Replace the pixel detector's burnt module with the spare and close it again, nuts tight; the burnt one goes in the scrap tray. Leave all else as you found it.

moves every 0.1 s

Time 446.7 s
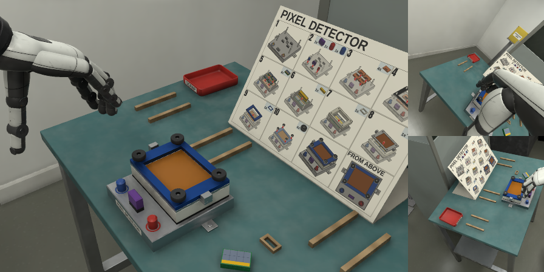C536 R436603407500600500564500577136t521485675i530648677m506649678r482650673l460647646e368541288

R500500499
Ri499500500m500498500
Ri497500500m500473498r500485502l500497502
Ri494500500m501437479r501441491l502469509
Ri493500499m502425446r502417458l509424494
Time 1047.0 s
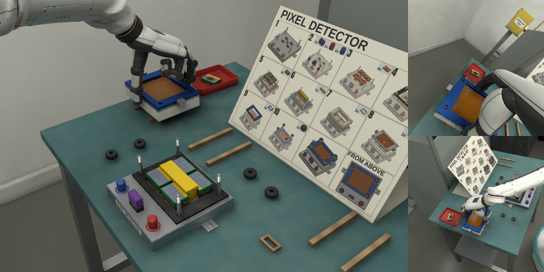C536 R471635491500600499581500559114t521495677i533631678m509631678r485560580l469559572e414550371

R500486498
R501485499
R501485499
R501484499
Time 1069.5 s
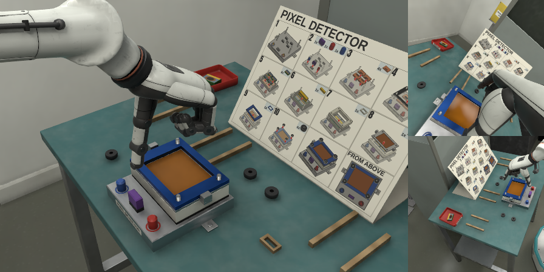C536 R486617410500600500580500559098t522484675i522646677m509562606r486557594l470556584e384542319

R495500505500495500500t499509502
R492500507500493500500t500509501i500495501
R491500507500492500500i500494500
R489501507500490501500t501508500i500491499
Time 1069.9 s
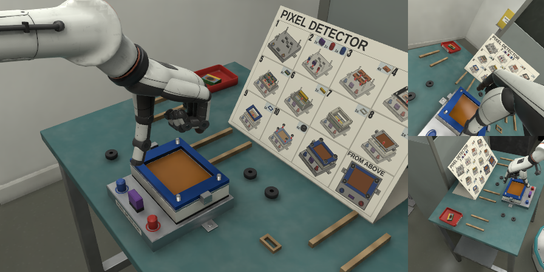C536 R483618412500600499574500567086t521493676i521638679m509562606r486557594l470556584e385542318

R488501508500489501500t500507500i500493499
R487500510501488500500i500497499
R487500511501487500500t500504499i500494500
R486500511501486501500t500509500
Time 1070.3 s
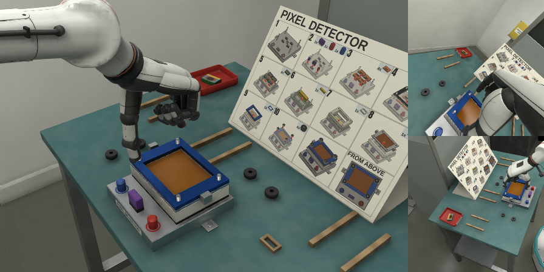C536 R477618417501600499561500579073t521501677i521630678m509562606r486557594l470556584e385542318

R485499512500486501500t500512500i500493500
R484499513500486501500t500511500i500490500
R482500514501484501500t500499500i500497500
R481501515501483501500t500504500i500493500m500500497r500500498l500500499
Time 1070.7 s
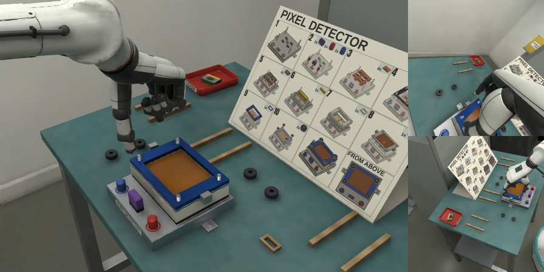C536 R469618423501600499538501592058t521511677i521620678m509562606r486557594l470556584e387542319

R481501514501484501500t500503500i500496500m500500499r500499500l500500501
R481500514501484501500t500510500i500490500m500500501r500500501l500500501
R480499514500483501500t500511500i500488500r500500501
R481500514500482501500t500510500i500488500
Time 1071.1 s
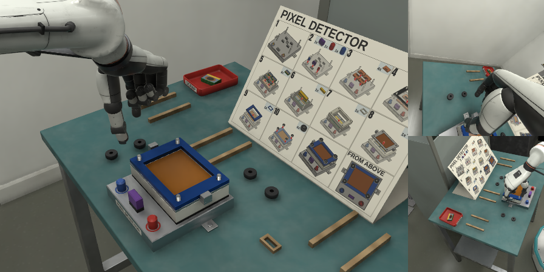C536 R460618430501600499513501599040t522523677i522607678m509562606r486557594l470556585e390541321

R480500515501482501500t500510500i500488500
R481501516501483501500t500510500i500495500
R482502516500483502500t500499500i500499500
R483507514500483502500t500502499i500495499m500500499r500500499l500500499
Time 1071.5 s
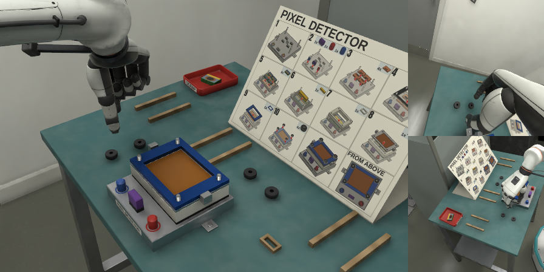C536 R452619437501600499487501599030t522530677i522601678m509562606r486557594l470556585e395540326

R484511512501483501500t500502500i500498500m500500499
R487514509501484501500t500503500
R492517507500485501500t500506499i500496499m500500498r500500498l501500498
R495519505500485501500t500501500i499500500m500500501r500500501l501500501
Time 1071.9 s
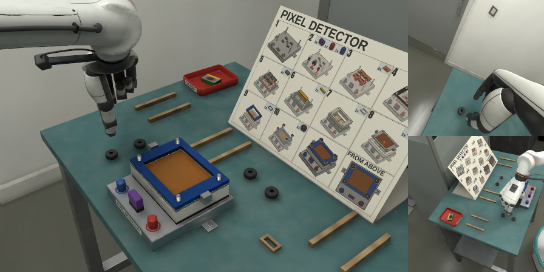C536 R447626441501600499463501593023t522535676i522597677m509562604r486557592l470556583e400540332

R497519504500486501500t500503499i500497499m500500501r500501500l501500500
R498518501500489501500t499500501i499501501m500500502r500500501l500500501
R499517499500494501500t500502500i500498500m500501500
R500516499t500506499i500494499m500500496r500500497l500500497
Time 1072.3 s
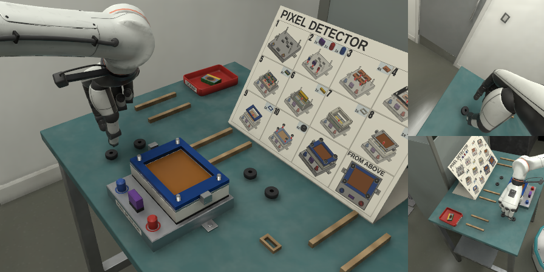C536 R446633441500600499450501587022t521536677i522597678m509562605r486557594l470556584e405540338

R500515499t500499500i500501500m500500501r500500501l500500501
R501514498501500500500m500500502r500500501l500500501
R500512498
R500510498
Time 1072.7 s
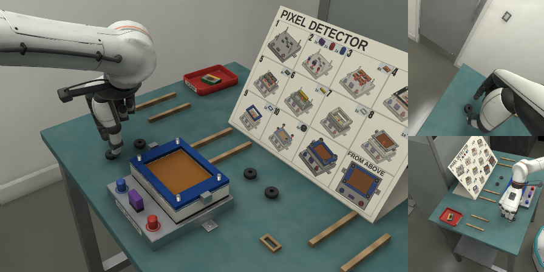C536 R446639441500600499450500586023t521535677i522598678m509562605r486557594l470556584e407540340

R499508498500500500500
hold
hold
hold
R500500499
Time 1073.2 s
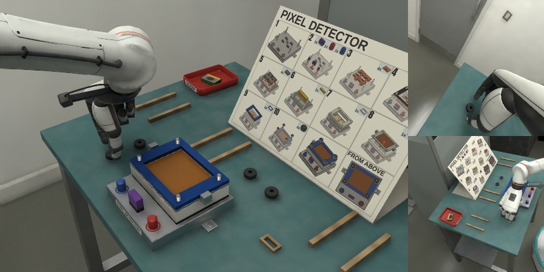C536 R446642441500600499450501586024t521535677i522598678m509562605r486557594l470556584e407540340

hold
R500501498
R500502497
R500503497500499499500
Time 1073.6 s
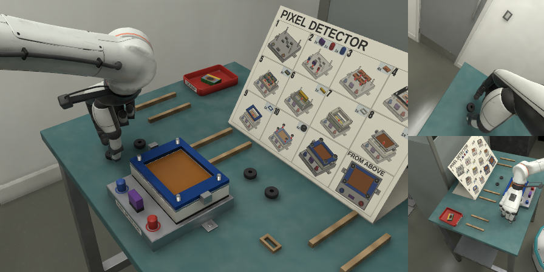C536 R446642440500600499450501586024t521535677i522598678m509562605r486557594l470556584e407540340

R500504498
R500504498
R500503498
R500502499501500500500
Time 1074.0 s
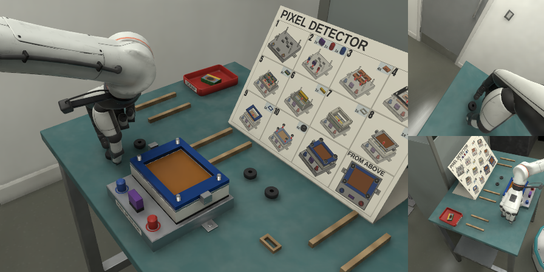C536 R446644440501600499449501586024t521535677i522598678m509562605r486557594l470556584e407540340

R500502499
hold
hold
hold
R500500500
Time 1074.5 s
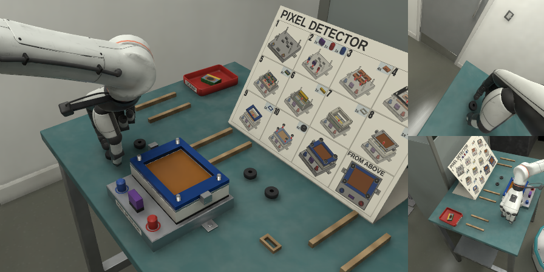C536 R446645440501600500449500586024t521535677i522598678m509562605r486557594l470556584e407540340

R501501501
R500502501
hold
R500501499
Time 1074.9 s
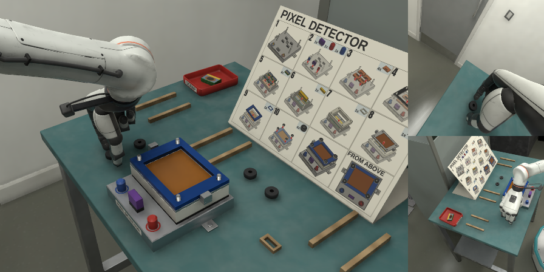C536 R446646440501600500449500586024t521535677i522598678m509562605r486557594l470556584e408541341

hold
hold
Ri499499500
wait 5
Rt500505500i500494500
hold
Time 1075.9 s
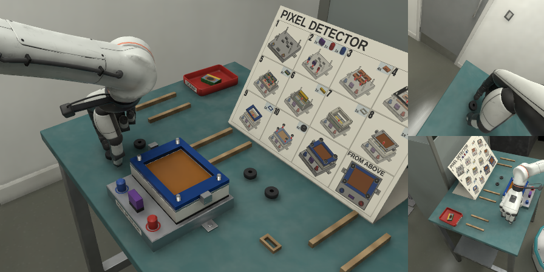C536 R446646440501600500449500586022t521536677i521597678m509562605r486557594l470556584e408541341

Rt500505500i500494500
Rt500504500i500494500
Rt500504500i501493500
R500500499t500504500i501493499
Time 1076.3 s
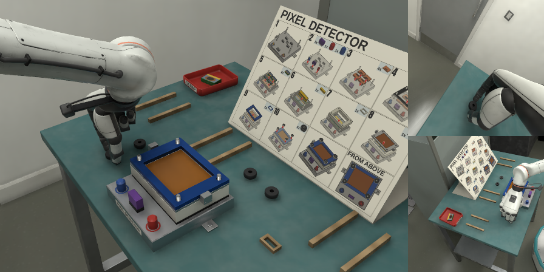C536 R446646440501600500449500586012t521542677i522590679m509562605r486557594l470556584e408541341

Rt500504500i501493499
Rt500501499i500497499
Rt500504498i500494498m500500498r500500499l500500499
Rt501508497i501491497m500499495r500500496l501500496
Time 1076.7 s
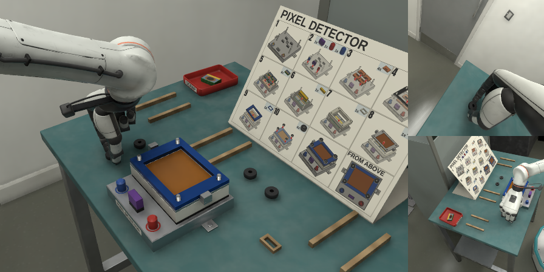C536 R446646440501600500449500586010t521543676i522587678m509562605r486557593l470556584e408541341

Rt501511498i502490498r500500496
Rt501510498m500500495r500500496l501501496
Rm500500495r500500496l501501496
Ri501491497m500500496r500501496
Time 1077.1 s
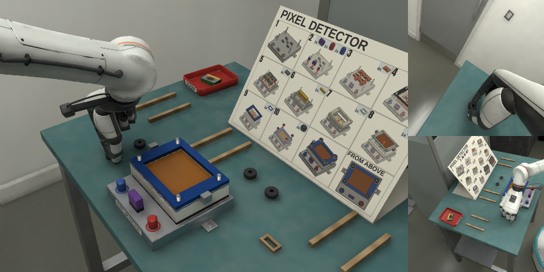C536 R446646440501600500449500586009t521544676i523586678m509562598r486557588l470556579e408541341

Rm500500496r500501496l500501497
R500496499m500500496r500501496l500501497
R500490500m500500496r499501496l500501497
R500484500m500500496r499501497l500501497
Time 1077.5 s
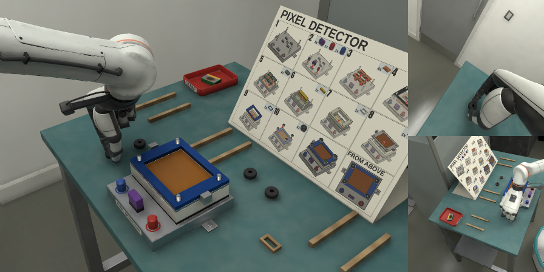C536 R446644440501600500449500586009t521544676i522586678m509562593r486558583l470558575e407540341

R499481499
R499477499m500502498r500502498l500501498
R500474500
R500472500
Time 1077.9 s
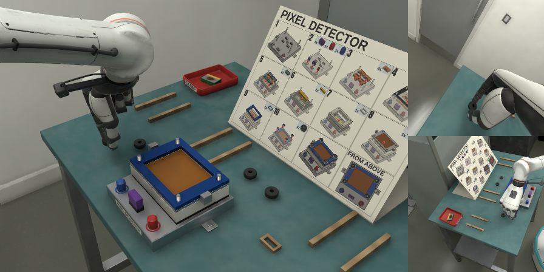C536 R446636440501600500449500586009t522544676i522586678m510563590r486559580l469559572e405540338

R500468500m500501499r499502499
R504469495
R511473489
R516482482499500501500
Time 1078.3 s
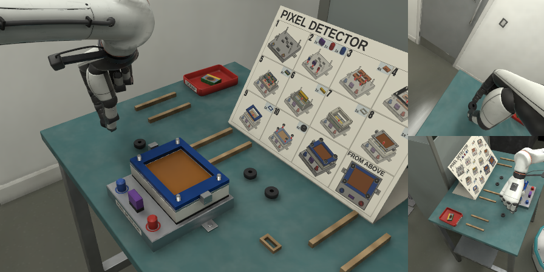C536 R448621438501600501449500586010t522544676i522586678m510564589r485561579l469559572e403540335

R520492475
R521499473
R521502473
R520501475
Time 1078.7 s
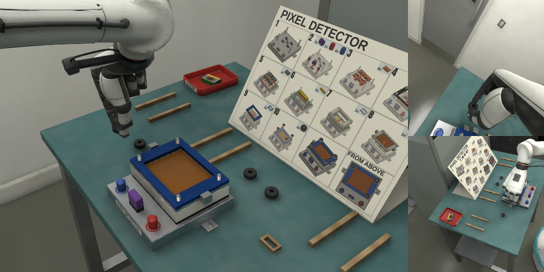C536 R457619428500600501449500586010t522544676i522586678m510564589r485561579l469559572e402540334

R520500476
R518501478
R515504481
R511507486
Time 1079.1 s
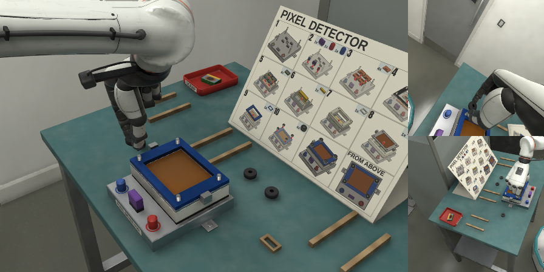C536 R464620418500600501449500586010t522544676i522586678m510564589r485561579l469559572e403540334

R506511493
R502510498
R500505499
hold
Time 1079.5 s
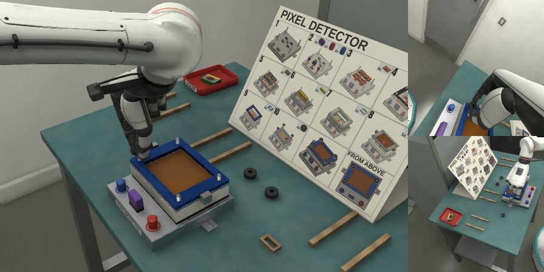C536 R466624417500600500449500586010t522544676i522586678m510564589r485561579l469559572e404540335

hold
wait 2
R500500500
R501500501
R501501501
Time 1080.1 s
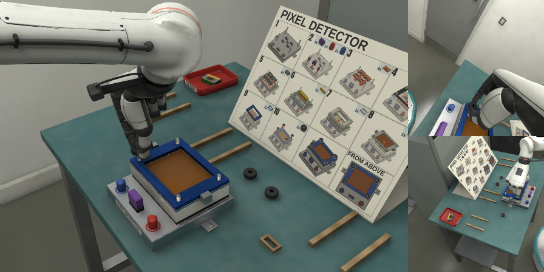C536 R466624417500600499449501586010t521544676i522586678m510564589r485561579l469559572e404540335

hold
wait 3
R500500500
R500501500
R500502500
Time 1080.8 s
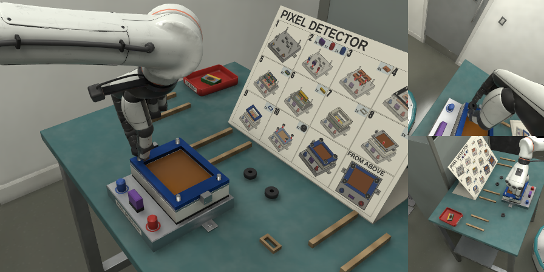C536 R466625417500600499449501586010t522544676i522586678m510564589r485561579l469559572e404540335

R500502500
hold
R499501500
hold
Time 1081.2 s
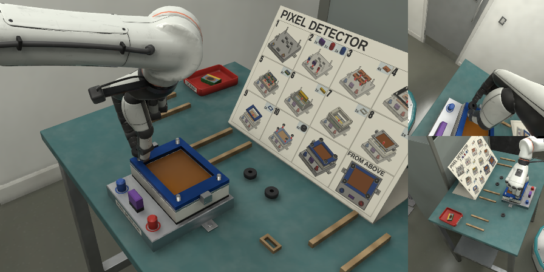C536 R466625417500600499449501586010t522544676i522586678m510564589r485561579l469559572e405540335

hold
R500500499
hold
R500500499
R500500499
hold
R499500499t502510498i501492498
R499501499
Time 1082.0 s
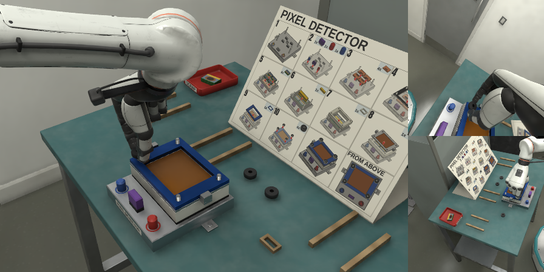C536 R466626417500600499449501586010t522544676i522586678m510564589r485561579l469559572e405540335

hold
R499501499
hold
R500499499
hold
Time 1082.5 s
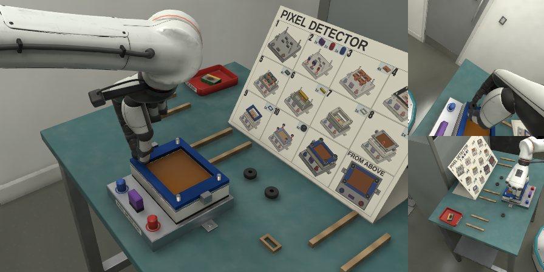C536 R466626417501600500449501586010t522544676i522587678m510564589r485561579l469559572e405540335

hold
R499499500
hold
hold
hold
hold
R499500500
hold
R499500499
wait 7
R500500499500502500500
R500500499500507500500
